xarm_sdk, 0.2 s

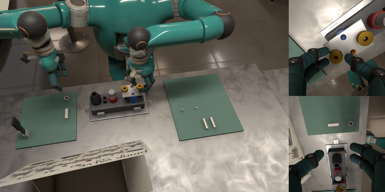R 446 -292 206, 0 1 -100, -100 1 0, 48, tips 0 -33 146, 12 32 146, -12 32 147. L 448 -12 127, 0 0 -100, -60 -80 0, 28, tips 0 23 145, 12 -22 147, -12 -22 147. Base. Camera 979 -81 821, -56 9 -82, 16 99 1
right.set_servo_cartesian([446.2, -292.1, 205.9, 179.8, 0.5, -90.7])
right.set_gripper_position(322)
right.move_thumb(0.0, -33.0, 145.5)
right.move_index(11.5, 31.8, 146.5)
right.move_middle(-11.5, 32.1, 146.9)
left.set_servo_cartesian([448.5, -11.8, 126.6, 179.8, 0.2, -36.9])
left.set_gripper_position(186)
left.move_thumb(0.0, 22.8, 145.4)
left.move_index(11.5, -22.1, 147.1)
left.move_middle(-11.5, -21.6, 146.5)
base.move(0.0, 0.0, 0.0)

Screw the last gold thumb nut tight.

right.set_servo_cartesian([446.2, -292.2, 205.5, 179.8, 0.5, -90.7])
right.set_gripper_position(325)
right.move_thumb(0.0, -33.2, 145.5)
right.move_index(11.5, 31.2, 146.4)
right.move_middle(-11.5, 31.9, 146.9)
left.set_servo_cartesian([449.5, -11.7, 126.6, 179.8, 0.2, -12.4])
left.set_gripper_position(185)
left.move_thumb(0.0, 22.9, 145.4)
left.move_index(11.5, -21.9, 147.0)
left.move_middle(-11.5, -21.7, 146.5)
base.move(-0.2, 0.1, 0.0)
